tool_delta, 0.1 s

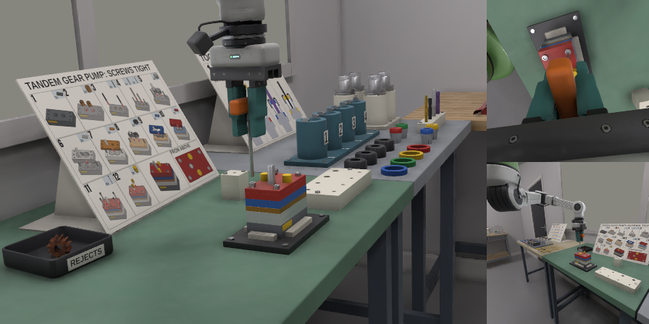R -1 151 928, 0 100 0, -84 0 55, 21. Base. Camera 1169, -1 21 98, 100 6 0

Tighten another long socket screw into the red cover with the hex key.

R500499499500500441479 B500500500
